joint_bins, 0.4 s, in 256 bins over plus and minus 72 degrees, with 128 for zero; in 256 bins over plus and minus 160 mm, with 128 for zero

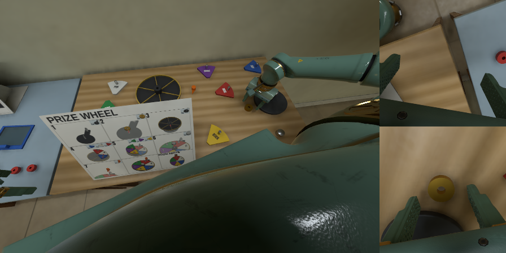R joints 36 84 -61 109 -127 74 73, 337 -456 44, 0 0 -100, 92 40 0, 64. L joints 16 89 -27 112 108 -88 1, 352 471 126, 0 0 -100, 74 67 0, 110. Torso joints 354. Base. Camera 116 -25 569, 39 -17 -90, -40 -91 0

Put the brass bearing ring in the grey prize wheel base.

125 122 126 122 125 123 130 149 128 128 128 128 128 128 128 255 128 128 128 128
